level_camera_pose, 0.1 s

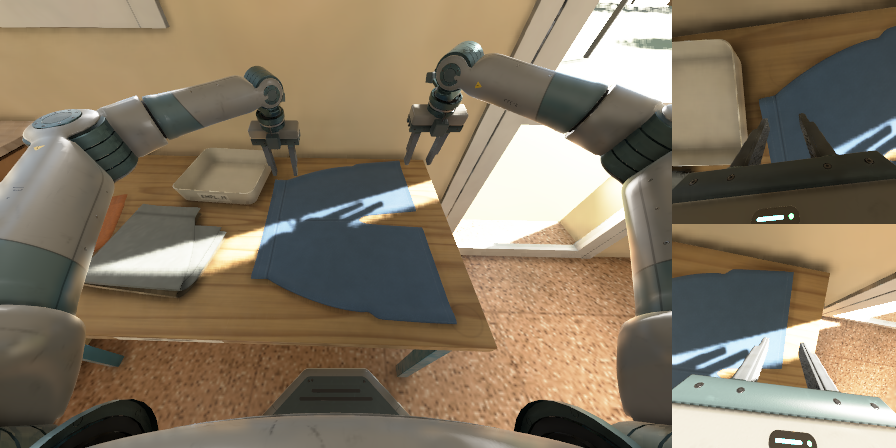R 250 387 595, 0 98 22, 100 0 0, 56. L -166 438 610, 0 99 15, 100 0 0, 56. Base. Head 0 49. Camera 525, 0 76 66, 100 0 0
R562597399500598522600500500056 L458610402500599515600500500056 B500500500 E500500

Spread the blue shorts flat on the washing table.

R560600412500596528600500500056 L457612405500598519600500500056
